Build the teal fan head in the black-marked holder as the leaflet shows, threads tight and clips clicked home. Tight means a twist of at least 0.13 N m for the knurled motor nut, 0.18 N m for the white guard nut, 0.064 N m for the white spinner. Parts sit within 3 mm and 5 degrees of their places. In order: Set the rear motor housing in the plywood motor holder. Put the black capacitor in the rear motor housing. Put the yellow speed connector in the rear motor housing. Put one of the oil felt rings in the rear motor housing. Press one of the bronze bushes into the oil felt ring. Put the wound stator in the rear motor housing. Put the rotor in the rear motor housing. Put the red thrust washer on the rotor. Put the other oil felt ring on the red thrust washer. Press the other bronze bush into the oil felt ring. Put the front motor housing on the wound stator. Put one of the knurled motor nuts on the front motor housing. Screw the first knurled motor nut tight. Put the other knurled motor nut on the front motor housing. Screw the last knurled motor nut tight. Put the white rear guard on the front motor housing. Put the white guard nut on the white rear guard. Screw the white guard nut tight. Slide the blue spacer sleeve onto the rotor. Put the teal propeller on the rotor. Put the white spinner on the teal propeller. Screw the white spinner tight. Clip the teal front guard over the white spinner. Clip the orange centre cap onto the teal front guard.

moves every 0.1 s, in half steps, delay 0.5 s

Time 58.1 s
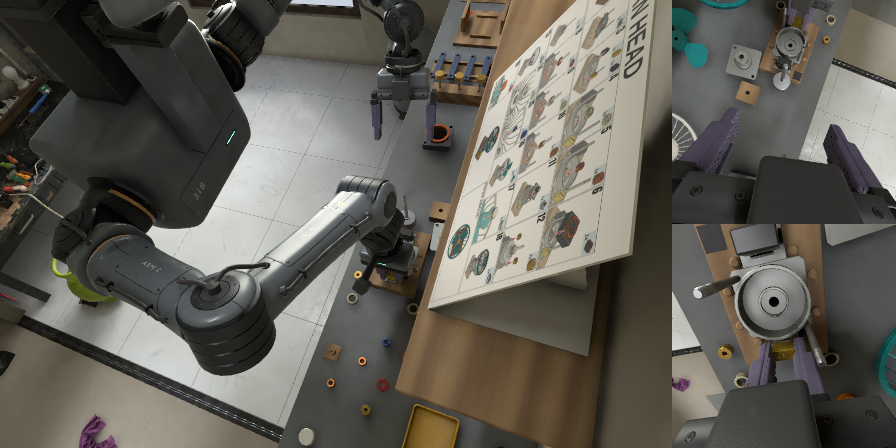C558 R483715343501600500593499463023e441614291 L497674401491587452402500519094e477615505

R502490500
R502474500
R500452500e490466500
R498434500e486454501
R500430500
R500444500
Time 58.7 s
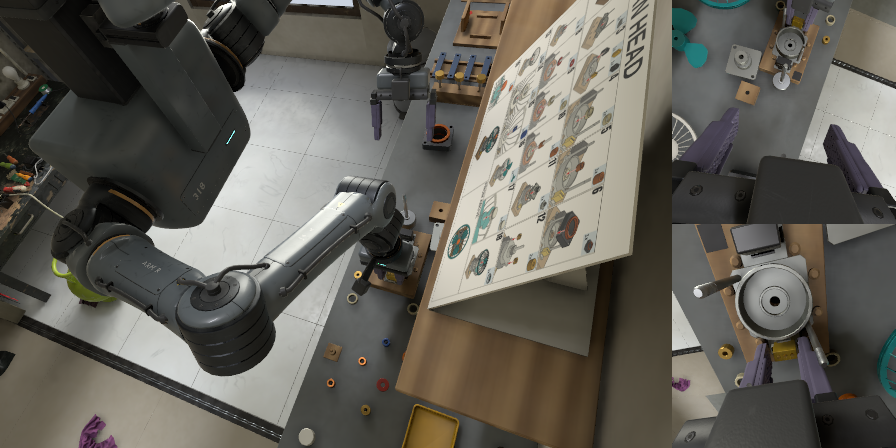C558 R483715343501600500593499463031e441614291 L497674401491587452402500519094e477615505

R500464502
hold
R500498502
R500500500
hold
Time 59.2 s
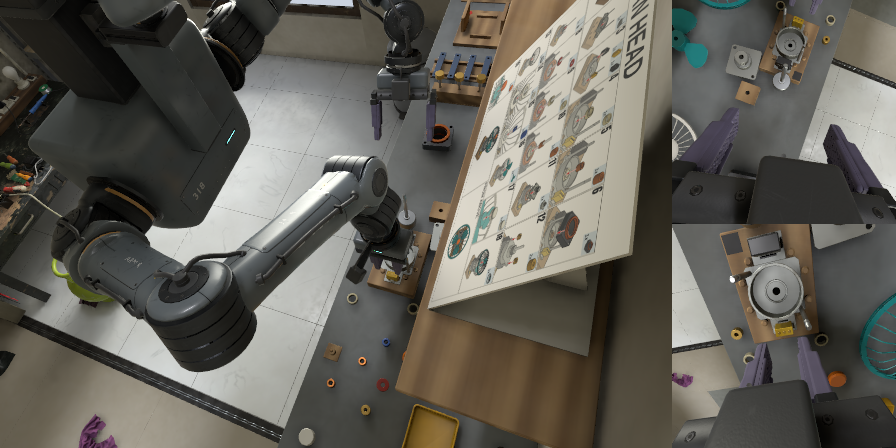C558 R483699343501600500593499463031e437604291 L497674401491587452402500519094e477615505

R487508495500500500507
R461526489
R435544480
R414558472
R414558470e472526454
R431546475
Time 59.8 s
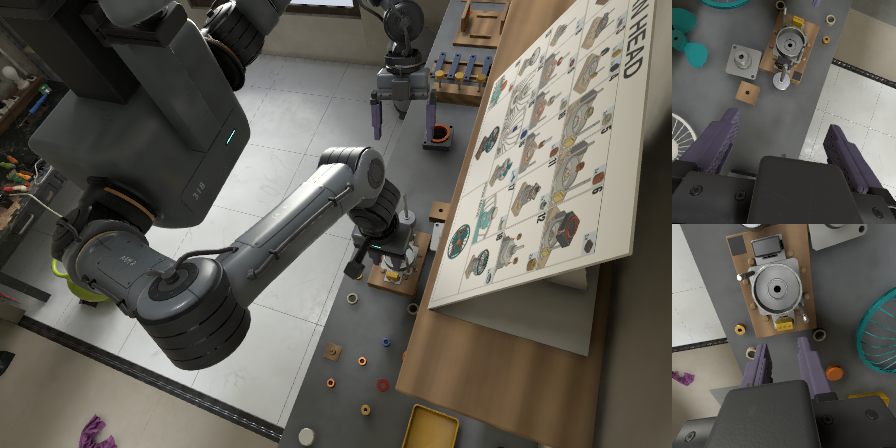C558 R483697343501600500593499463031e436603290 L497674401491587452402500519094e477615505

R458528484500500502500
hold
R498502500
hold
R500500500
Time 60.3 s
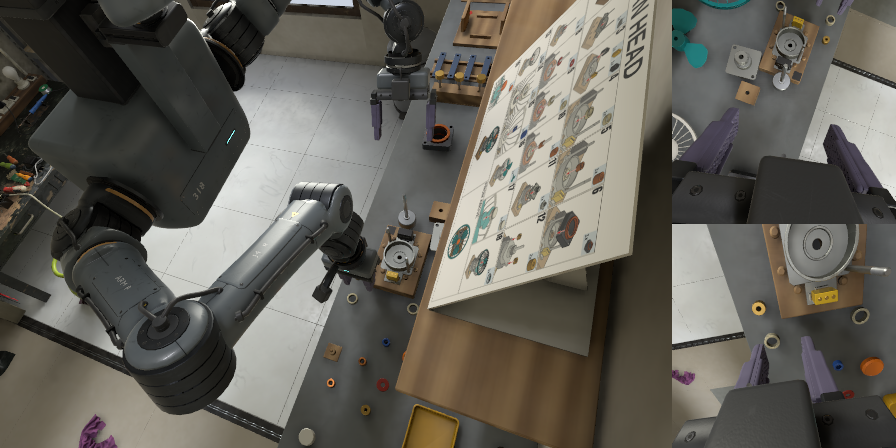C558 R463710337501600500593499463038e430610278 L497674401491587452402500519094e477615505

R502512498
R506536499
R506550501
R504548501
R502534500
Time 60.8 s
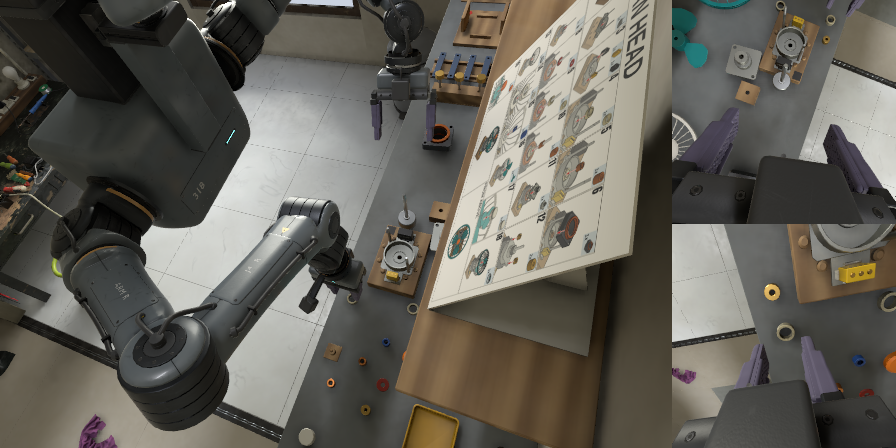C558 R459713336500600500593500463038e429611277 L497674401491587452402500519094e477615505

R500516500
hold
hold
R500500500500500500462
hold
